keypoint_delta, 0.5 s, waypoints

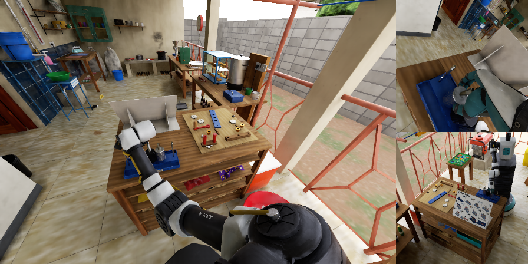R -286 524 476, 1 100 0, -73 1 68, 41, tips 15 17 124, 24 73 126, 6 74 126, -10 43 56, -22 41 51. Base. Head -40 36. Camera 1432, 2 62 79, 100 -4 0

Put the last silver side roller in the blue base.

R500502500490500510511500490t500504500i500498499m500498499r500500500l501500501 B500500500
